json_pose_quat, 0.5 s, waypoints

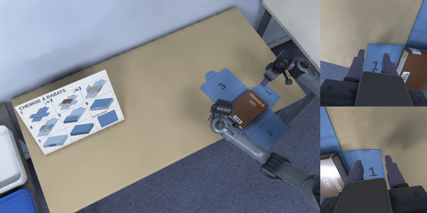R 612 -104 46, 5 10 -99, 16 -98 -9, 48. L 554 251 47, 8 -8 -99, 17 -98 9, 38. Base. Camera 157 794 1520, 37 -21 -90, -49 -87 0
{"right": {"position": [0.612, -0.104, 0.046], "rotation": [0.050, -0.995, -0.080, -0.030], "gripper": 0.048}, "left": {"position": [0.554, 0.251, 0.047], "rotation": [0.042, 0.995, 0.086, 0.038], "gripper": 0.038}, "base": [0.000, 0.000, 0.000]}

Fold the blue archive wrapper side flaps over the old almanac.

{"right": {"position": [0.615, -0.136, 0.018], "rotation": [0.014, -0.996, -0.083, 0.004], "gripper": 0.000}, "left": {"position": [0.546, 0.281, 0.019], "rotation": [0.012, 0.996, 0.083, 0.000], "gripper": 0.000}}
